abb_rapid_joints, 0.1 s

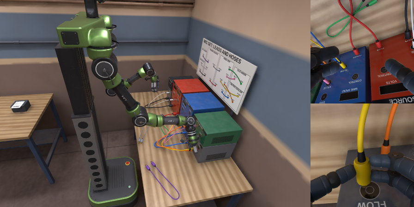R joints 1 20 63 -41 -76 -78, 626 -299 117, 19 0 -98, 1 100 0, 15, tips 0 -15 128, 12 16 130, -12 16 131. L joints -5 -7 134 -30 -94 -120, 462 225 337, 24 -14 -96, 50 87 0, 60, tips 0 39 137, 12 -38 138, -12 -38 138. Torso joints 792. Base. Camera 150 -1020 1061, 20 80 -56, 98 -21 4
T_ROB_R: MoveAbsJ [0.9,20.3,63.0,-41.2,-76.2,-78.4], vmax, fine, tool0;
T_ROB_R: g_MoveTo 14.6;
T_ROB_R: Set_thumb [0.0,-15.4,127.6];
T_ROB_R: Set_index [11.5,16.2,129.9];
T_ROB_R: Set_middle [-11.5,16.4,130.6];
T_ROB_L: MoveAbsJ [-5.2,-6.6,133.5,-29.7,-94.1,-119.9], vmax, fine, tool0;
T_ROB_L: g_MoveTo 60.1;
T_ROB_L: Set_thumb [0.0,39.1,137.0];
T_ROB_L: Set_index [11.5,-38.1,138.2];
T_ROB_L: Set_middle [-11.5,-38.1,138.4];
Set_torso [792.0];
Set_base [0.0,0.0,0.0];

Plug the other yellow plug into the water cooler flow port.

T_ROB_R: MoveAbsJ [1.0,21.0,61.6,-41.3,-75.5,-78.3], vmax, fine, tool0;
T_ROB_R: g_MoveTo 0.5;
T_ROB_R: Set_thumb [0.0,-10.4,125.7];
T_ROB_R: Set_index [11.5,10.7,127.3];
T_ROB_R: Set_middle [-11.5,12.4,129.1];
T_ROB_L: g_MoveTo 59.9;
T_ROB_L: Set_thumb [0.0,38.4,136.6];
T_ROB_L: Set_index [11.5,-37.5,137.8];
T_ROB_L: Set_middle [-11.5,-37.4,138.0];
